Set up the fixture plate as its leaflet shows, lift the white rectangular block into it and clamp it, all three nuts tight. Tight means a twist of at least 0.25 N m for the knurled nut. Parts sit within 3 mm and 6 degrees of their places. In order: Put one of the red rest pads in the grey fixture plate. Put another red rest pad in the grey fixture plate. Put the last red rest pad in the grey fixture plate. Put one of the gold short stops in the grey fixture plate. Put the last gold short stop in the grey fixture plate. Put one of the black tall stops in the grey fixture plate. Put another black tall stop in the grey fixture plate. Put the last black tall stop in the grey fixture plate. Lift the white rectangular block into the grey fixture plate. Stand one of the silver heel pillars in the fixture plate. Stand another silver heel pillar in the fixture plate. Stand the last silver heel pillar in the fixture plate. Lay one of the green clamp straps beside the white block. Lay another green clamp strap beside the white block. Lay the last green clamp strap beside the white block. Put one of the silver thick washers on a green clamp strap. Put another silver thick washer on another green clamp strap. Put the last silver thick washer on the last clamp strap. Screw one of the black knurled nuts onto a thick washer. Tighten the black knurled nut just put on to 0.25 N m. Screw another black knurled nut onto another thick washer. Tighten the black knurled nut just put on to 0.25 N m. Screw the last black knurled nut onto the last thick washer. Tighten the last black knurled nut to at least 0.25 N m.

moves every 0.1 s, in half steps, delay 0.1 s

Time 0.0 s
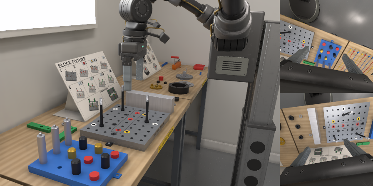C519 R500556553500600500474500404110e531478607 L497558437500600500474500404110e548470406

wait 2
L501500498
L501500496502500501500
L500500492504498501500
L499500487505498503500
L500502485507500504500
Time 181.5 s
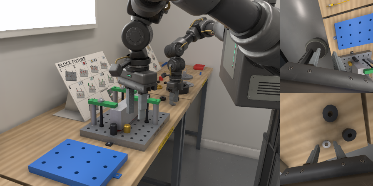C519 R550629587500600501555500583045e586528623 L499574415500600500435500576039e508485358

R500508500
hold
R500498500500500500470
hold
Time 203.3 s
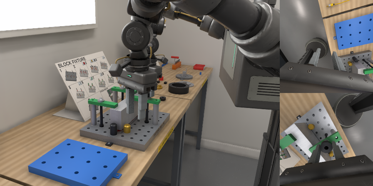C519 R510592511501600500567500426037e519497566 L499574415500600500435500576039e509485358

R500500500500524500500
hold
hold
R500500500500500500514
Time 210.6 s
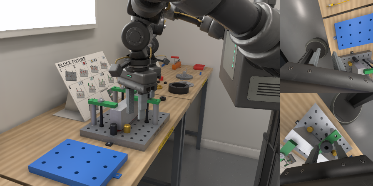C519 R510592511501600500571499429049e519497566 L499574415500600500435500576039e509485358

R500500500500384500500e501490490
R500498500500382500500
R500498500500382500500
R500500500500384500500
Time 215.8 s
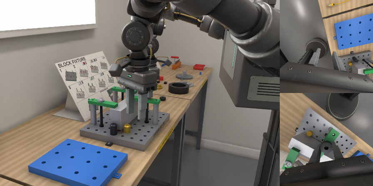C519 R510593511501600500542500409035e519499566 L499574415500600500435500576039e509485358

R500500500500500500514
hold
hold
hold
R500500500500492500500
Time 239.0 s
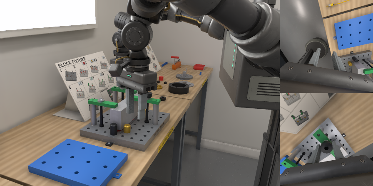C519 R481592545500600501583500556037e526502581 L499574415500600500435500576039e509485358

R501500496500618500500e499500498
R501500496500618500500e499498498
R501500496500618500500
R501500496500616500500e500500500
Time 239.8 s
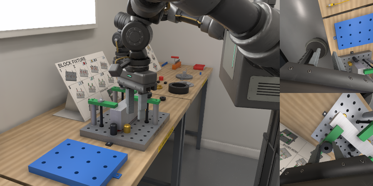C519 R481592545501600500542500409037e526501580 L499574415500600499435500576039e509485358

R499500498499570502500
R499498498500526500500
hold
hold
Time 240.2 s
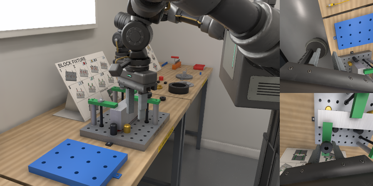C519 R481592545501600500491500400037e526502581 L499574415500600500435500576039e509485358

R499498498500500500514
R499498498500500500512
hold
hold
R500500500
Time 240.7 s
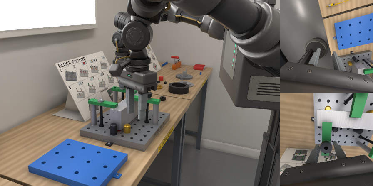C519 R481592544500600500490500400049e526502581 L499574415500600500435500576039e509485358

hold
R501500502500474500500
R501500502500428500500
R500500500500394500500e502478492
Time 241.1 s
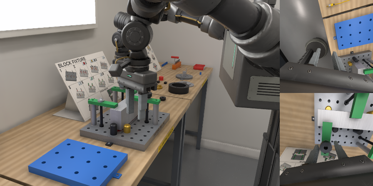C519 R481592544501600500497500400049e525502580 L499574415500600500435500576039e509485358

R501500498500384500500
R501498498500384500500
R500498500500384500500e499478487
R499500502500384500500
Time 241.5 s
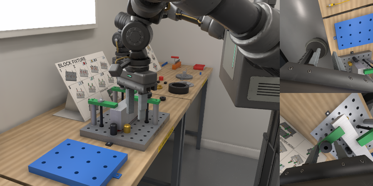C519 R481592544500600500572500430049e526498579 L499574414500600500435500576039e509485358

R499500502500382500500e500490494
R502500501500382500500
R500500500500382500500e500500500
R500500500500384500500
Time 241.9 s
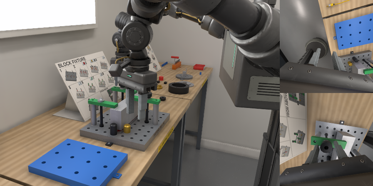C519 R481592545500600500599500510049e526495577 L499574415500600500435500576039e509485358

R500500500500382500500e500500500
R500498500500384500500e499504502
R500500500500384500500
R500500500500382500500e500500500
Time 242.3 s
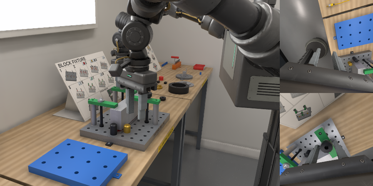C519 R481592544500600500557500582049e526495577 L499574415500600500435500576039e509485358

R500500500500382500500
R500500500500384500500e501504504
R500498500500384500500
R502500501500384500500e501502502
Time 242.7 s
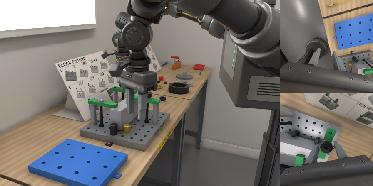C519 R481592544500600500473500596049e526495577 L499574415500600500435500576039e509485358

R500500500500384500500
R500500500500384500500e499504502
R500498500500382500500e500508506
R502500501500382500500
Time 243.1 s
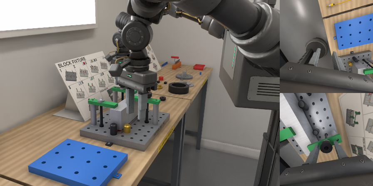C519 R481592544499600500409500541049e526495577 L499574415500600500435500576039e509485358

R500500500500384500500e500500500
R500500500500410500476
R500500500500456500500
hold
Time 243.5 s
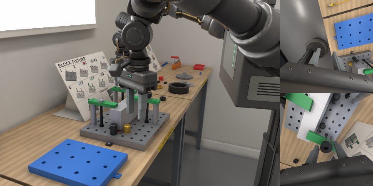C519 R481592544500600499407499463049e526495578 L499574415500600500435500576039e509485358

hold
hold
hold
R500500500500526500500
R500500500500572500500
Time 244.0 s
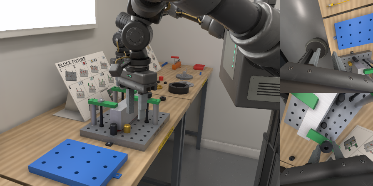C519 R481592544500600499409499458037e526495578 L499574415500600500435500576039e509485358

R500500500500606500500
R500500500500616500500
R500500500500618500500
R500500500500618500500
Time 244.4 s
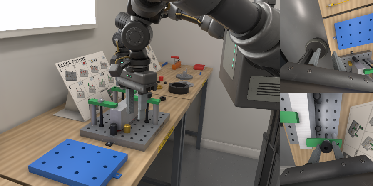C519 R481592544500600500403500524037e526499580 L499574415500600500435500576039e509485358

R500500500500616500500e499512504
R500500500500616500500e500500500
R501500498500616500500e500500500
R501500498500616500500e501496498
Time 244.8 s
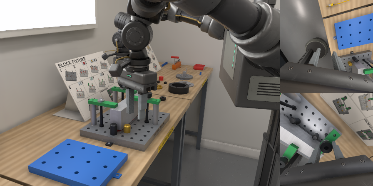C519 R481592545500600500457500590037e526502580 L499574415500600500435500576039e509485358

R501500498500618500500e501496498
R501500498500618500500e500498500
R501500498500616500500e499498498
R501500498500616500500
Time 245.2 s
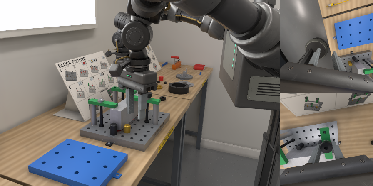C519 R481592545500600500541500591037e526501580 L499574415500600500435500576039e509485358

R501500498502618501500e499500498
R501500498502616501500e501494498
R501500498500616500500e501496498
R501500498500616500500e500500500
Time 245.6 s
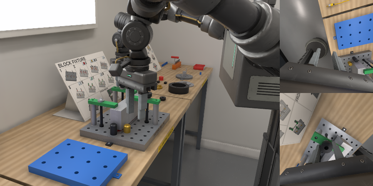C519 R481592545500600500596500527037e525501580 L499574415500600500435500576039e509485358

R501500498500618500500
R501500498500618500500e500500500
R501500498500618500500e501494498
R501500498500618500500e501500502
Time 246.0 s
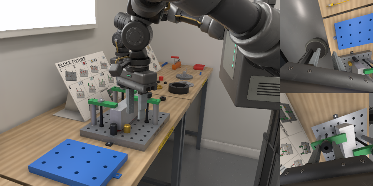C519 R481592545501600500583499444037e525502580 L499574415500600499435500576039e509485358

R501500498500618500500e501502502
R501500498500616500500
R501500498500590500500
R501500498500544500500
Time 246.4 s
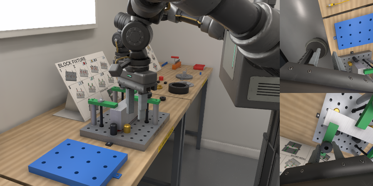C519 R481592545501600500510499401037e526502581 L499574415500600500435500576039e509485358

hold
hold
R501500498500500500514
R501500498500500500512
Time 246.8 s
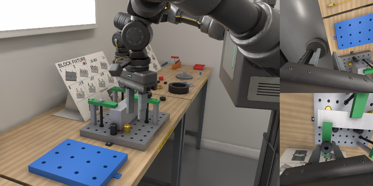C519 R481592545501600499491499400037e526504581 L499574415500600500435500576039e509485358

hold
hold
R499500502500492500500
R499500502500452500500e500484494
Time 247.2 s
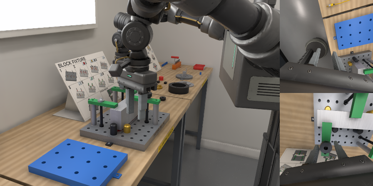C519 R481592544501600499490499400049e526504581 L499574414500600500435500576039e509485358

R500498500500408500500
R501498498500388500500
R500500500500382500500
R500500500500384500500e501474488
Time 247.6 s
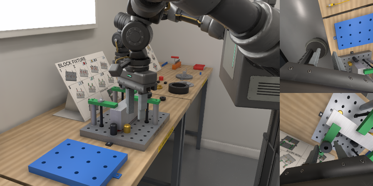C519 R481592544501600500545499411049e525501580 L499574415500600500435500576039e509485358

R500500500500382500500
R500498500500382500500
R502500501500382500500e502496501
R502500501500382500500
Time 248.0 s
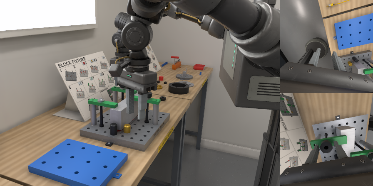C519 R481592544501600500597499477049e525496577 L499574415500600500435500576039e509485358

R500500500500384500500e501502502
R498498499500382500500
R500500500500384500500e501500502
R500500500500384500500
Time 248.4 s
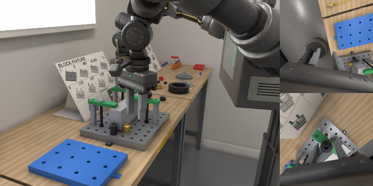C519 R481592544500600501580499561049e526496577 L499574415500600500435500576039e509485358

R500500500500382500500e500498500
R500498500500382500500e501504504
R502500501500384500500
R500500500500382500500e501502502
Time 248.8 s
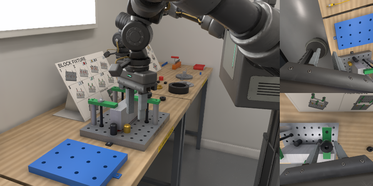C519 R481592544500600501506499600049e526496577 L499574415500600500435500576039e509485358

R500500500500384500500
R500500500500384500500e499504502
R500498500500382500500
R500500500500384500500e500500500
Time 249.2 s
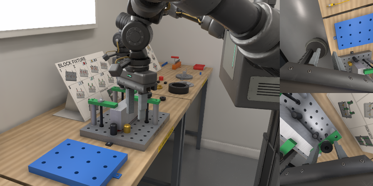C519 R481592544499600500426499568049e526496578 L499574415500600500435500576039e509485358

R500500500500384500500e500502500
R502500501501384498500
R500500500501390498476
R500500500500432500500
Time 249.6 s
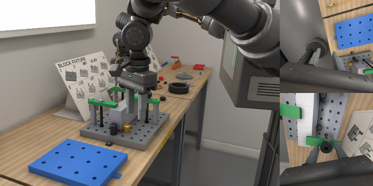C519 R481592544500600500401500488049e526495577 L499574415500600500435500576039e509485358

R500498500500476500500
hold
hold
hold
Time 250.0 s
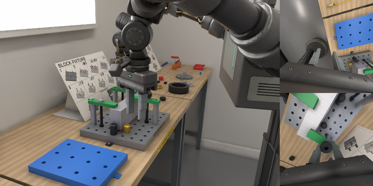C519 R481592544500600500409500458035e526493576 L499574415500600500435500576039e509485358

R500500500500508500500
R500500500500548500500
R500500500500592500500
R500500500499614502500
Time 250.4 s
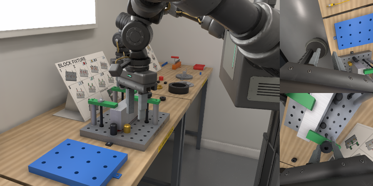C519 R481592544500600500404500472035e526494577 L499574415500600500435500576039e509485358

R500500500499618502500
R500500500500618500500
R500500500500616500500e498514506
R500500500499616502500
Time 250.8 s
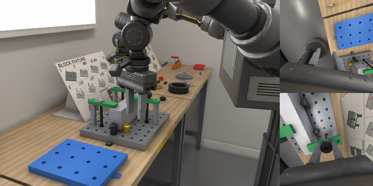C519 R481592544500600500416500554035e526499579 L499574415500600500435500576039e509485358

R500500500500616500500
R502500501502618501500e499506502
R502500499502618501500e499498498
R502500499502618501500e499498498
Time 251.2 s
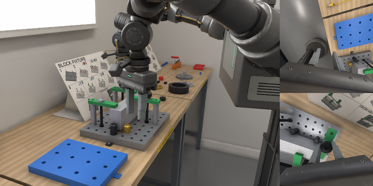C519 R481592545500600500487500599035e526502580 L499574415500600500435500576039e509485358

R502500499502618501500e499500498
R502500499502618501500
R502500499500618500500e499496496
R502500499500616500500
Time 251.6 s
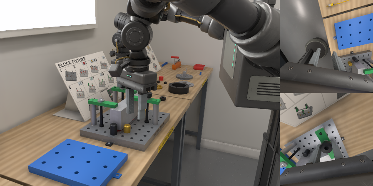C519 R481592545500600500569500573035e526503581 L499574415500600500435500576039e509485358

R501500498500616500500e499494496
R501500498500616500500e499498498
R501500496500616500500
R501500496500616500500e500498500
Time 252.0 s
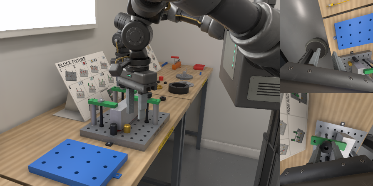C519 R481592545500600500600500495035e525502580 L499574415500600500435500576039e509485358

R501500498500618500500
R501500498500618500500e500500500
R501500498500618500500e501496498
R499500498500618500500
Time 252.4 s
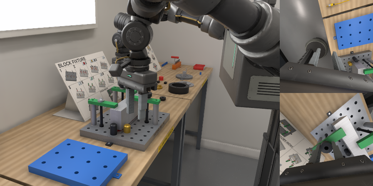C519 R481592545501600500560500420035e525502580 L499574415500600500435500576039e508485358

R499500498500608500500
R499500498500570500500
hold
R499500498500504500500
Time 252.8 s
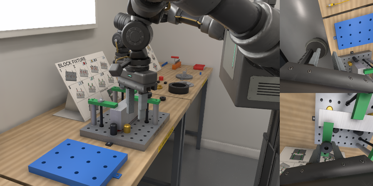C519 R481592545501600499492499400035e525504581 L499574415500600500435500576039e509485358

hold
hold
R499500498500500500514
hold
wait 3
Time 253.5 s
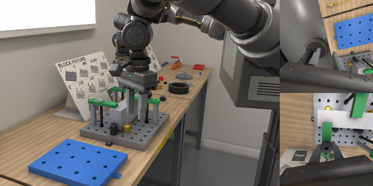C519 R481592545501600499490499401035e525505581 L499574415500600500435500576039e509485358

hold
R500500500
hold
R501500502500490500500
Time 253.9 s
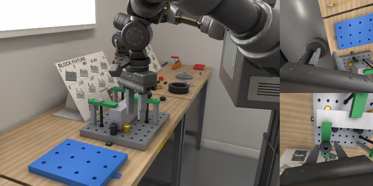C519 R481593544501600499490499401049e525505581 L499574414500600500435500576039e509485358

R502500501500450500500e501486496
R500498500500408500500
R500498500500388500500
R500500500500384500500e501478490
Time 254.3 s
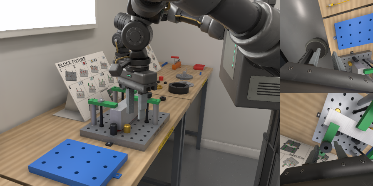C519 R481592544501600500536499407049e525502580 L499574415500600500435500576039e509485358

R500500500500384500500
R500498500500384500500
R502498501500382500500e501478490
R500500500500382500500
